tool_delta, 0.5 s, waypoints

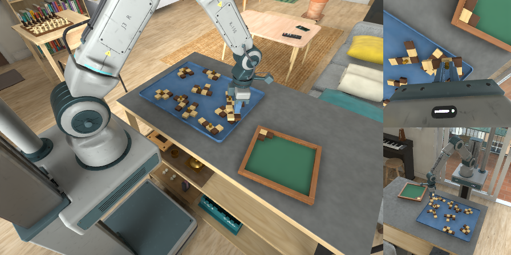R 163 541 580, 0 100 0, -3 0 -100, 10. Base. Camera 637, -2 74 67, 100 3 0

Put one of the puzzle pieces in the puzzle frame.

R614614505500500550490 B500500500
